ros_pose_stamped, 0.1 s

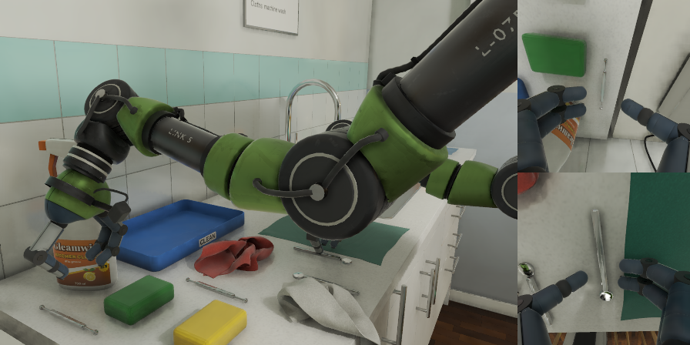R 508 -159 15, 0 4 -100, 2 -100 -4, 35, tips 0 -27 130, 12 26 131, -12 24 131. L 700 280 101, 14 0 -99, -5 100 -1, 40, tips 0 29 129, 12 -28 131, -12 -28 131. Base. Camera 184 599 381, 53 -81 -24, -84 -55 1
right_pose: {position: {x: 0.5084, y: -0.1592, z: 0.0152}, orientation: {x: -1.000, y: -0.008, z: -0.001, w: 0.018}}
right_gripper: {position: 0.0352}
right_thumb: {thumb_x: 0.0000, thumb_y: -0.0275, thumb_z: 0.1301}
right_index: {index_x: 0.0115, index_y: 0.0259, index_z: 0.1309}
right_middle: {middle_x: -0.0115, middle_y: 0.0238, middle_z: 0.1311}
left_pose: {position: {x: 0.7000, y: 0.2801, z: 0.1006}, orientation: {x: -0.023, y: 0.997, z: -0.003, w: 0.069}}
left_gripper: {position: 0.0396}
left_thumb: {thumb_x: 0.0000, thumb_y: 0.0289, thumb_z: 0.1292}
left_index: {index_x: 0.0115, index_y: -0.0279, index_z: 0.1307}
left_middle: {middle_x: -0.0115, middle_y: -0.0279, middle_z: 0.1307}
base: {forward: 0.0000, left: 0.0000, turn_left: 0.000}

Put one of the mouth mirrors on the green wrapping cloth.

right_pose: {position: {x: 0.5081, y: -0.1598, z: 0.0035}, orientation: {x: -1.000, y: -0.008, z: -0.001, w: 0.018}}
right_gripper: {position: 0.0227}
right_thumb: {thumb_x: 0.0000, thumb_y: -0.0215, thumb_z: 0.1301}
right_index: {index_x: 0.0115, index_y: 0.0209, index_z: 0.1309}
right_middle: {middle_x: -0.0115, middle_y: 0.0178, middle_z: 0.1311}
left_thumb: {thumb_x: 0.0000, thumb_y: 0.0286, thumb_z: 0.1294}
left_index: {index_x: 0.0115, index_y: -0.0283, index_z: 0.1306}
left_middle: {middle_x: -0.0115, middle_y: -0.0283, middle_z: 0.1306}
base: {forward: 0.0001, left: 0.0000, turn_left: 0.000}
